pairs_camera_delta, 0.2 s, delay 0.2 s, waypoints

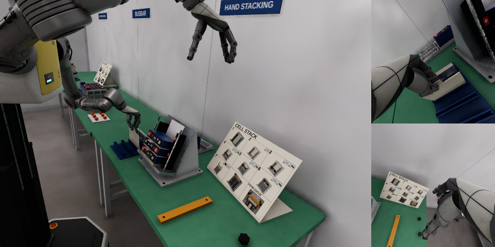R 73 -205 673, -7 92 37, 98 0 18, 104, tips 9 -10 133, 25 112 135, 7 113 135, -11 113 131. L -314 27 1323, -7 92 38, -82 17 -55, 0, tips 17 -42 134, 25 -56 134, 7 -56 135, -11 -52 132. Base. Camera 682, 7 -92 -38

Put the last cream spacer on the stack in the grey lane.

R: position x=+0 y=+0 z=+0 thumb thumb_x=+0 thumb_y=+0 thumb_z=+0 | L: position x=+4 y=-38 z=-23 rotation rx=+3.8 ry=+0.9 rz=-5.3 thumb thumb_x=+1 thumb_y=-12 thumb_z=-4 index index_x=-1 index_y=+5 index_z=-2 middle middle_x=-1 middle_y=+5 middle_z=-2 ring ring_x=+0 ring_y=+0 ring_z=+0 | base forward=+0 left=+0 turn_left=+0.0
